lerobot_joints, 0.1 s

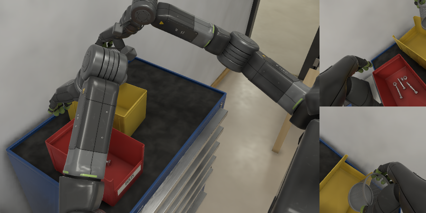R joints 101 20 -70 56 -114 82 -152, 663 -149 229, 0 0 -100, 100 9 0, 70, tips 15 7 125, 21 91 126, 4 93 125, -13 90 122, -28 89 109. L joints 93 23 -55 88 56 -105 50, 552 104 244, 0 0 -100, -100 0 0, 96, tips 15 12 123, 21 -106 124, 4 -106 125, -13 -107 122, -28 -104 102. Torso joints 321. Camera 109 476 770, 38 -64 -66, -84 -54 4
{"right_j1.pos": 101.0, "right_j2.pos": 20.5, "right_j3.pos": -69.6, "right_j4.pos": 56.4, "right_j5.pos": -113.9, "right_j6.pos": 82.4, "right_j7.pos": -151.7, "right_grip.pos": 73, "right_thumb_x.pos": 14.8, "right_thumb_y.pos": 7.1, "right_thumb_z.pos": 124.6, "right_index_x.pos": 21.0, "right_index_y.pos": 90.5, "right_index_z.pos": 125.8, "right_middle_x.pos": 3.8, "right_middle_y.pos": 93.4, "right_middle_z.pos": 125.4, "right_ring_x.pos": -13.1, "right_ring_y.pos": 89.9, "right_ring_z.pos": 121.8, "right_little_x.pos": -27.7, "right_little_y.pos": 89.3, "right_little_z.pos": 108.9, "left_j1.pos": 93.2, "left_j2.pos": 22.6, "left_j3.pos": -54.9, "left_j4.pos": 87.5, "left_j5.pos": 55.7, "left_j6.pos": -105.4, "left_j7.pos": 49.8, "left_grip.pos": 100, "left_thumb_x.pos": 15.0, "left_thumb_y.pos": 11.9, "left_thumb_z.pos": 123.1, "left_index_x.pos": 21.1, "left_index_y.pos": -105.6, "left_index_z.pos": 124.2, "left_middle_x.pos": 4.0, "left_middle_y.pos": -106.2, "left_middle_z.pos": 125.3, "left_ring_x.pos": -12.6, "left_ring_y.pos": -106.9, "left_ring_z.pos": 121.5, "left_little_x.pos": -28.2, "left_little_y.pos": -104.4, "left_little_z.pos": 102.2, "t1.pos": 320.9}

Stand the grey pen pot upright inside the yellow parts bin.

{"right_j1.pos": 100.8, "right_j2.pos": 18.8, "right_j3.pos": -70.1, "right_j4.pos": 55.8, "right_j5.pos": -114.4, "right_j6.pos": 81.6, "right_j7.pos": -150.9, "right_grip.pos": 58, "right_thumb_x.pos": 15.2, "right_thumb_y.pos": 33.1, "right_thumb_z.pos": 121.5, "right_index_x.pos": 20.2, "right_index_y.pos": 77.7, "right_index_z.pos": 125.8, "right_middle_x.pos": 3.9, "right_middle_y.pos": 84.1, "right_middle_z.pos": 124.9, "right_ring_x.pos": -12.2, "right_ring_y.pos": 84.8, "right_ring_z.pos": 121.8, "right_little_x.pos": -27.8, "right_little_y.pos": 89.8, "right_little_z.pos": 108.9, "left_j1.pos": 93.2, "left_j2.pos": 22.6, "left_j3.pos": -54.9, "left_j4.pos": 87.5, "left_j5.pos": 55.7, "left_j6.pos": -105.4, "left_j7.pos": 49.9, "left_grip.pos": 100, "left_thumb_x.pos": 15.0, "left_thumb_y.pos": 12.0, "left_thumb_z.pos": 123.1, "left_index_x.pos": 21.1, "left_index_y.pos": -105.6, "left_index_z.pos": 124.2, "left_middle_x.pos": 4.0, "left_middle_y.pos": -106.2, "left_middle_z.pos": 125.3, "left_ring_x.pos": -12.6, "left_ring_y.pos": -106.9, "left_ring_z.pos": 121.5, "left_little_x.pos": -28.2, "left_little_y.pos": -104.3, "left_little_z.pos": 102.2, "t1.pos": 320.9}
